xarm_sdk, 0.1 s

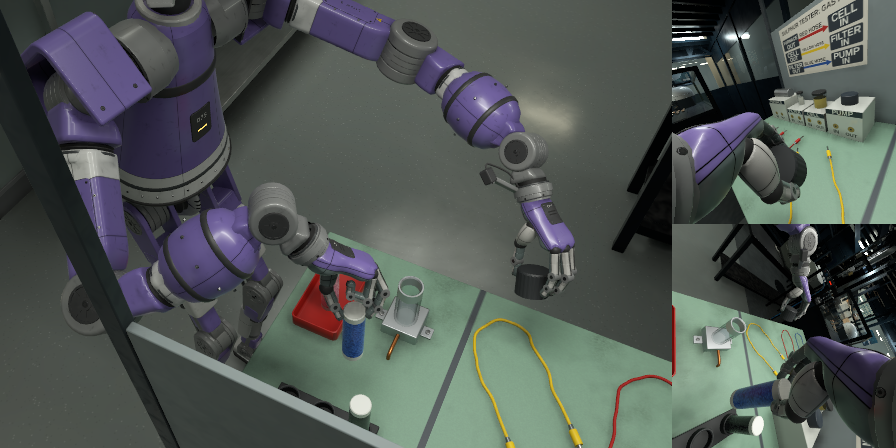R 489 -146 266, 30 -27 -91, 67 74 1, 28, tips 15 25 124, 23 68 125, 5 69 125, -10 42 56. L 686 120 205, 10 -41 -91, -92 31 -25, 52, tips 15 -15 124, 21 -81 126, 4 -82 126, -12 -76 122. Base. Camera 771 -612 1137, -36 53 -77, 82 58 1
right.set_servo_cartesian([488.9, -145.6, 266.4, 179.6, 23.8, 138.0])
right.set_gripper_position(247)
right.move_thumb(15.3, 25.4, 123.8)
right.move_index(23.3, 68.0, 125.1)
right.move_middle(4.9, 68.6, 124.6)
right.move_ring(-10.0, 42.2, 55.8)
left.set_servo_cartesian([685.9, 119.8, 205.3, -164.8, -20.2, -114.0])
left.set_gripper_position(458)
left.move_thumb(14.6, -14.6, 124.3)
left.move_index(20.9, -80.7, 125.8)
left.move_middle(3.8, -82.0, 125.8)
left.move_ring(-12.4, -75.7, 121.8)
base.move(0.0, 0.0, 0.0)

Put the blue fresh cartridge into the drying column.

right.set_servo_cartesian([490.6, -84.3, 274.9, 179.8, 24.4, 143.3])
right.set_gripper_position(116)
right.move_thumb(17.9, 54.6, 113.6)
right.move_index(22.1, 52.9, 119.9)
right.move_middle(5.1, 53.7, 118.7)
right.move_ring(-10.0, 42.3, 55.6)
left.set_servo_cartesian([685.6, 119.6, 205.4, -164.8, -20.2, -114.0])
left.set_gripper_position(326)
left.move_thumb(17.5, -46.5, 116.6)
left.move_index(20.3, -59.7, 122.2)
left.move_middle(4.0, -69.9, 123.2)
left.move_ring(-12.4, -75.5, 121.8)
